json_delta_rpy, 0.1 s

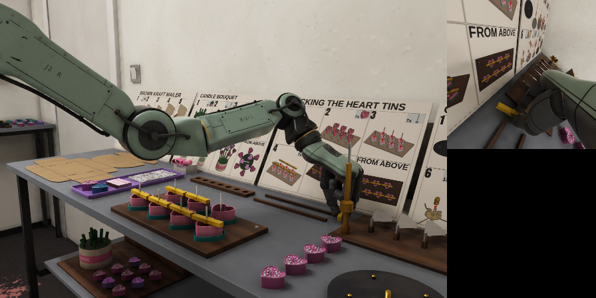R 757 -320 25, 1 -6 -100, 17 -98 6, 0, tips 19 44 148, 22 67 151, 8 53 78, -13 50 70. Base. Camera -26 -736 329, 68 71 -19, 72 -70 0

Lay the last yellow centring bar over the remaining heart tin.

{"arm": {"position": {"x": -0.3, "y": 1.6, "z": 6.5}, "middle": {"middle_x": 0.0, "middle_y": 1.0, "middle_z": -0.6}, "ring": {"ring_x": -1.0, "ring_y": 0.7, "ring_z": -0.4}}}
